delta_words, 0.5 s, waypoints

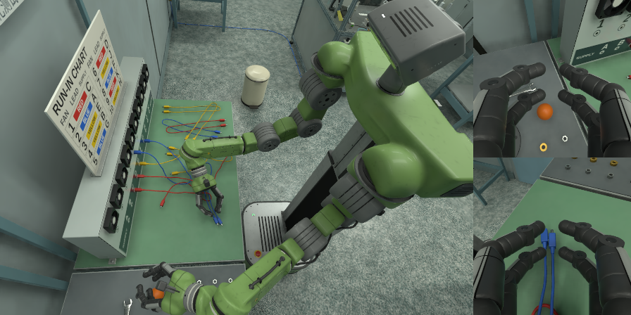R 8 888 344, 39 55 -74, -88 1 -47, 15, tips 18 -15 147, 18 16 147, -18 15 146, -18 -16 147. L -152 723 73, -80 56 23, 27 0 96, 15, tips 18 16 146, 18 -16 147, -18 -16 147, -18 16 146. Base. Camera 941, 9 82 56, 99 -11 0

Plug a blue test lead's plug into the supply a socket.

R right 2 down 24 near 16 tipaway 0 open 1t500501500i500500499m500500500 L down 1 tipaway 0 open 1t500500501i500500500m500500500r500500500 B500500500
